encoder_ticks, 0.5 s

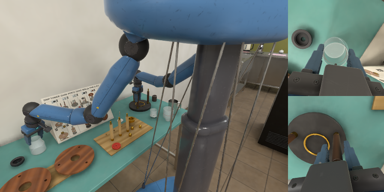R joints -23 41 51 0 -92 167, 622 10 109, 0 0 -100, -58 82 0, 37. L joints 62 26 70 6 -78 -18, 377 722 88, 24 24 -94, 70 -71 0, 55. Torso joints 662. Base. Camera -473 399 662, 84 -35 -41, -37 -93 1
1791,2520,2623,2049,1002,3953,37,2752,2349,2848,2117,1163,1845,55,662,0,0,2048

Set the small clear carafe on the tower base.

1791,2519,2639,2049,986,3697,37,2755,2343,2923,2128,1103,1831,45,662,0,0,2048
